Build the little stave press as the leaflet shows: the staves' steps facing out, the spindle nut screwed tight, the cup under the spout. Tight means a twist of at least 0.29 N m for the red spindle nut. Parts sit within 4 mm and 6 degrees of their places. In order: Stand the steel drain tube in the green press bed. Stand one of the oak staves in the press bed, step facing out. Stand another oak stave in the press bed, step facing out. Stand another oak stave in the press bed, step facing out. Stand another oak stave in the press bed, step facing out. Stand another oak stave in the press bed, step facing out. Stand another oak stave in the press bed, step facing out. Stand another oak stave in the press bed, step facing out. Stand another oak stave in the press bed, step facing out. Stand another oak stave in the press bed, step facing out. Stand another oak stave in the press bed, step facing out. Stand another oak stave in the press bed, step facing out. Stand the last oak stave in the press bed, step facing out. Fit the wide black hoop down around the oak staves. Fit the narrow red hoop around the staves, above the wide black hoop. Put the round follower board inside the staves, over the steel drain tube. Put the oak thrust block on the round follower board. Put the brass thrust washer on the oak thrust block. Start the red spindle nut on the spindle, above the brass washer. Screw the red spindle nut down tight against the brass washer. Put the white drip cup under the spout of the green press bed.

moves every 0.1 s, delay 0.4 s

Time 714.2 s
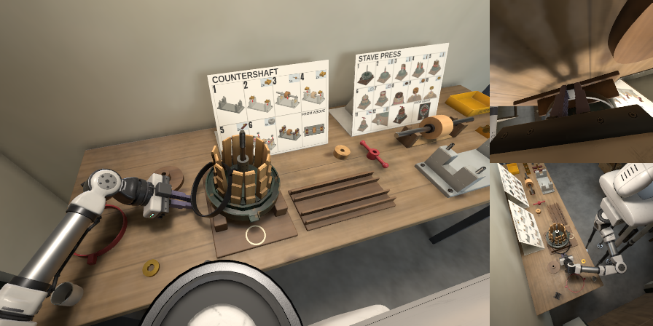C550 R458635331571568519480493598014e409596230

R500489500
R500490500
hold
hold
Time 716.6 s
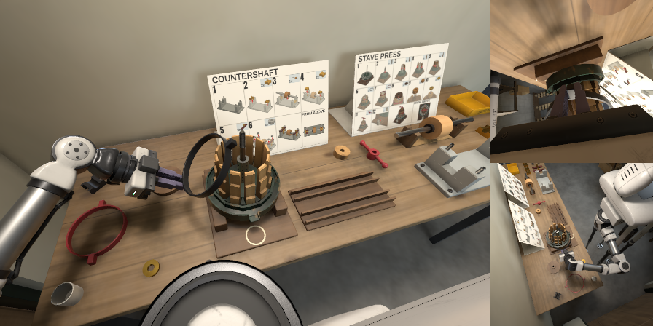C550 R458608331572567519480494598013e407584231

R501468499498500498500e498487505
R501474499498500498500
R500481499
R500491499
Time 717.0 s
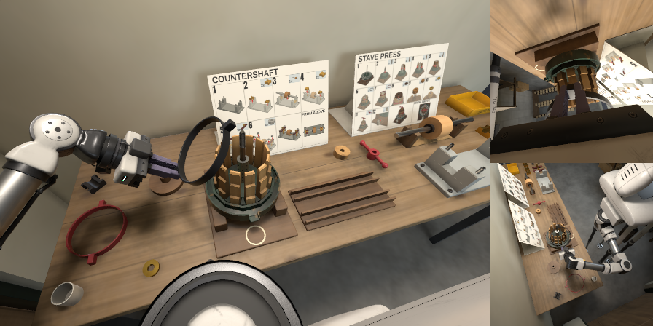C550 R459595331572567517479497598013e406576233

hold
hold
R508498502500499500500
R517497504
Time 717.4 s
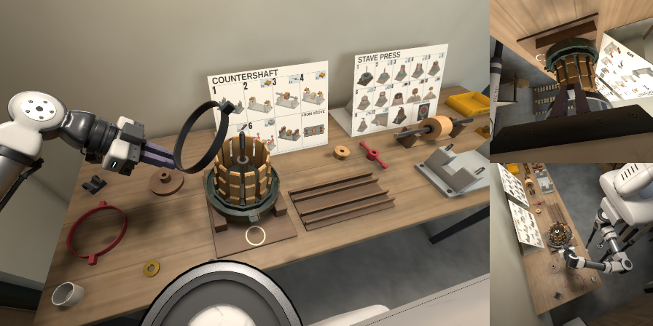C550 R459587330573567516479500598013e406572234

R526496506500499502500
R530495508500500503500
R531495509499501507500
R528496509498502511500
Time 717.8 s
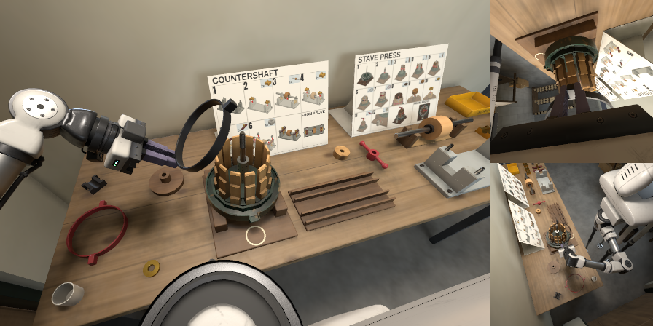C550 R461586331572567516478500598013e406571235

R519498508497505515500e505464530
R509500507497507517500e508465531
R500500508498509517500e510468530
R496500508499510517500e511470527
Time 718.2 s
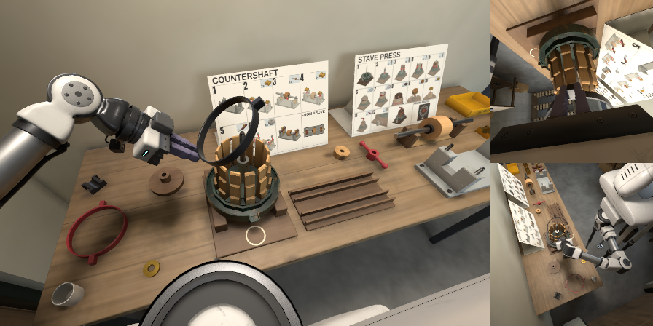C550 R473584334566574515478500598013e406563241

R496499508499512516500e511477529
R497499510500514515500e508490533
R498498512501516512500e506502537
R500498514502518510500e506503534
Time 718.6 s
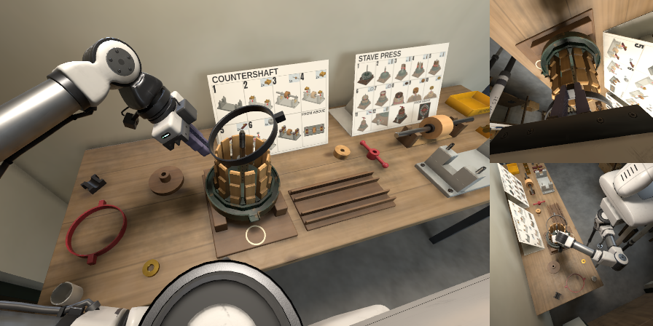C550 R476584337546589505489500599014e408547253

R501498514502519508500e508499530
R503498515502519507500e510496528
R505499515502520505500e509500527
R507500515502521502500e508504526
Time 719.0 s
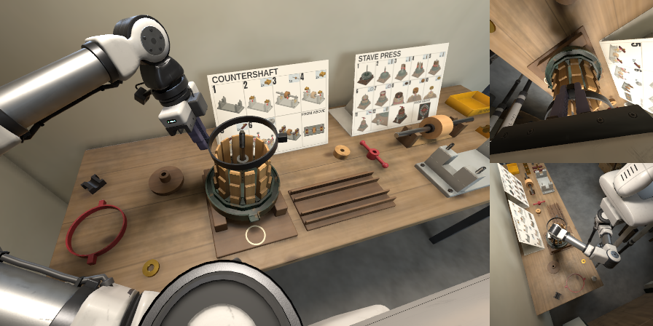C550 R475584341528596498508500600014e412541266

R508500515501521501500e508505525
R508499514501521501500e509506525
R510499513501521500500
R511500512501520500500
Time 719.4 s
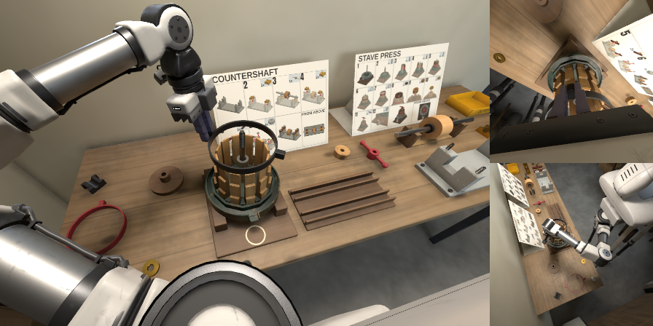C550 R476583347516599494536500593014e415541278

R512500511501520500500e511501521
R513500511501521500500e512497519
R514500510500521500500
R514501509500521499500
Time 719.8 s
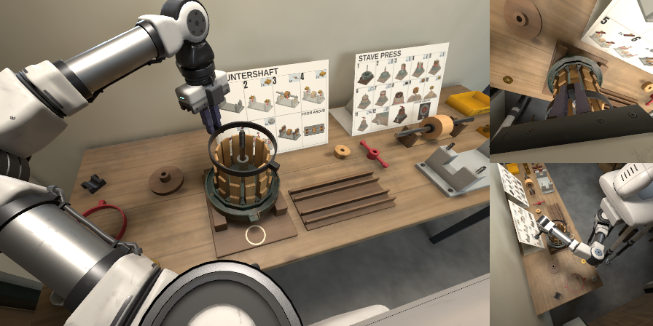C550 R480583354511599491566499575014e419543288

R514501507499520499500
R513501506499518499500
R511501504499515500500
R508500503499511500500
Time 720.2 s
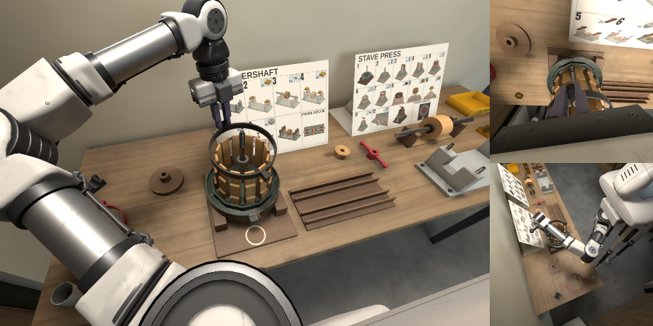C550 R485584359507599490585499552014e423543296

R505499502
R502499500
R500499499499500500500
hold
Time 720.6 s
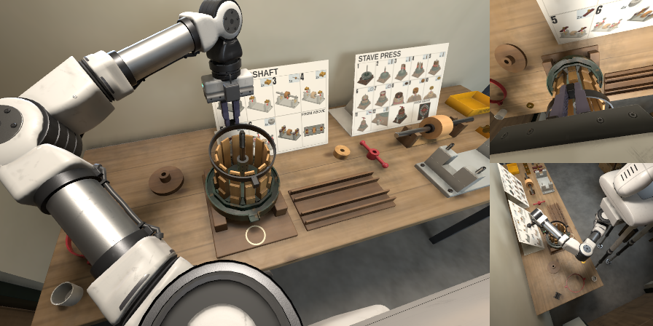C550 R490585361504599488596500529014e427545303

R500500500
R500506500496500499500
R500512500492500498500
R499515500490501498500
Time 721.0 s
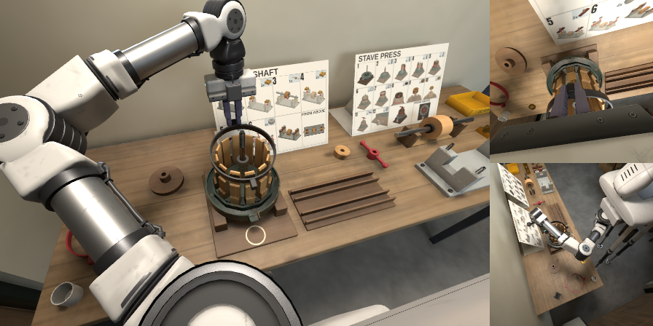C550 R491585361504599488596500527014e428545304

R500516499490501498500e504505507
R500514499491500498500e505500505
R499511500492500498500e504498503
R500507500
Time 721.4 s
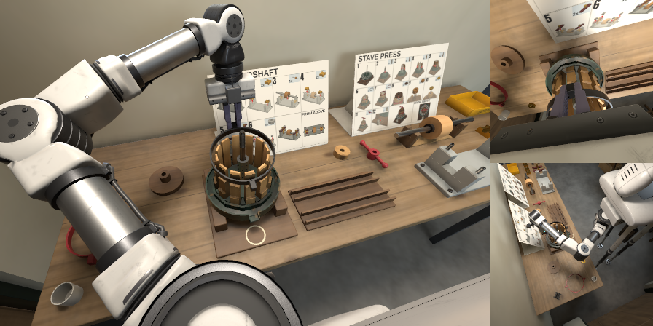C550 R491588362505598482596500527014e429547306

R500502500
hold
hold
hold
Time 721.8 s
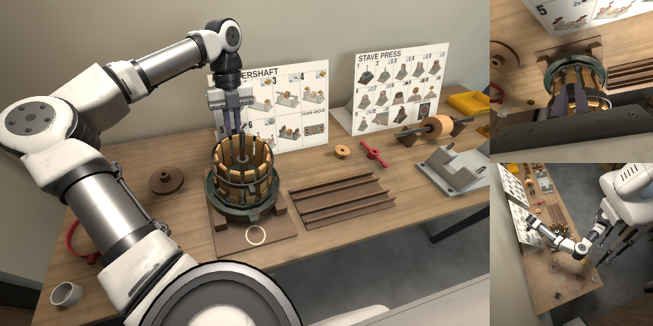C550 R491593362507596472597500526013e431548308

R501500499
R502502499
R501505499
R500507500
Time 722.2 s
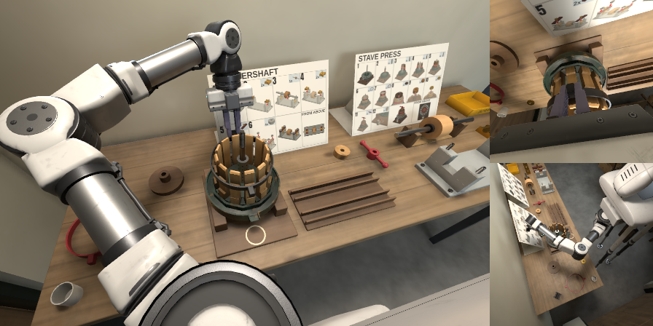C550 R491594362507595471597500526014e431548308

R500509500
R500510499
R500510499
R500510500
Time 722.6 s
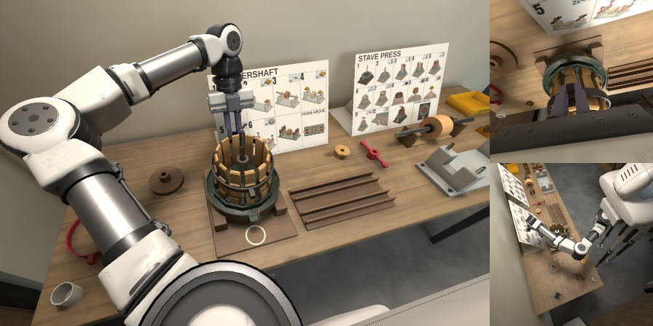C550 R491596361507595471597500526014e431548309

R500510500
R500510500
R500509500
R500509501
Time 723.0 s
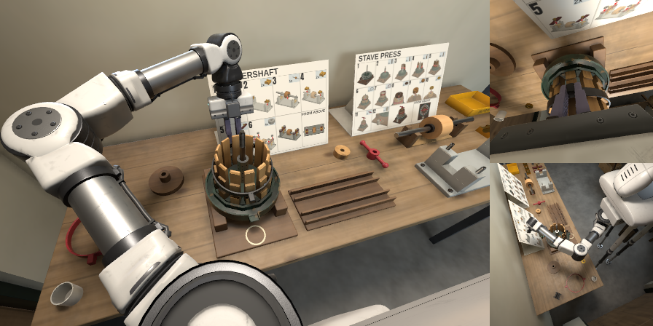C550 R491600361507595471597500526014e430550309

R500510500
R500510501
R499510501
R499508501
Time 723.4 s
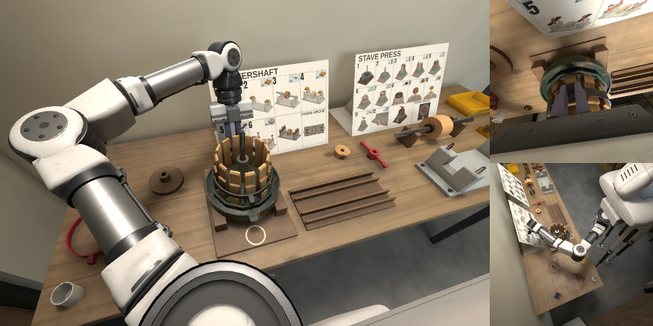C550 R491604361508595469597500526014e430553310

R500505500
hold
R500501500
hold
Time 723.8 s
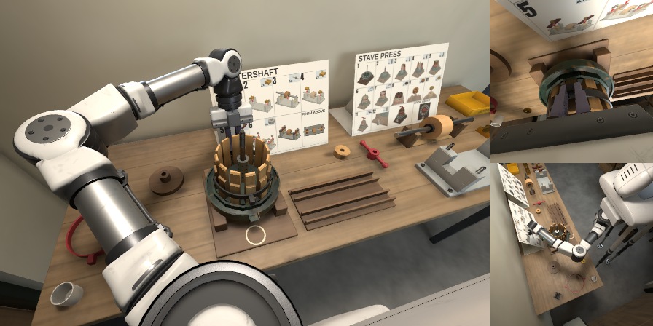C550 R491609362508595469597500526014e430554310

R500501500501500501514
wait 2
R500501500501500500500
R500498500
R500486500
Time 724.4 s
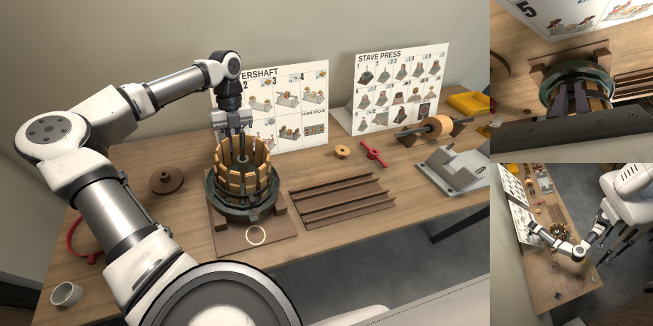C550 R491609362507595470597501526014e430555310

R496477500501500500504
R475484501502500500500
R451498501503500501500
R437509501503500501500
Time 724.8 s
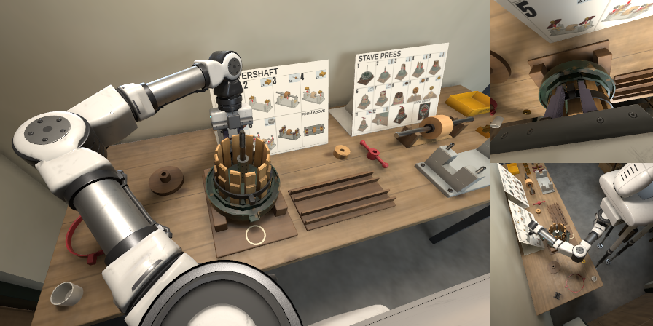C550 R491609362507595470597501526028e429555310

R436514500503500501500
R436516499503500501500
R436516497503500501500
R436516494504500501500
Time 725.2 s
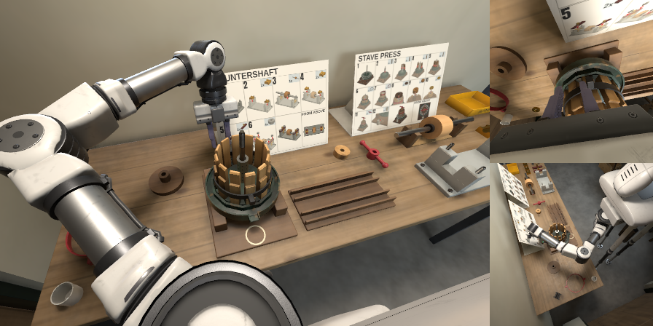C550 R478604362507596473597500526032e426552304

R437517490504500502500
R439517486504500502500
R440516482503500501500e485512464
R441516477503499501500
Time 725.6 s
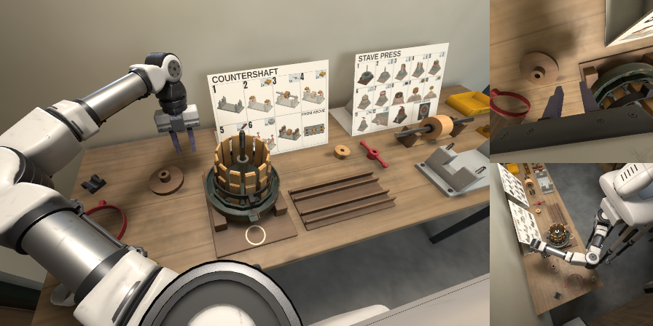C550 R451610361506597477597500526032e417555291

R442516473503499501500
R444516470504500502500
R446516468504500502500
R448518468503500501500
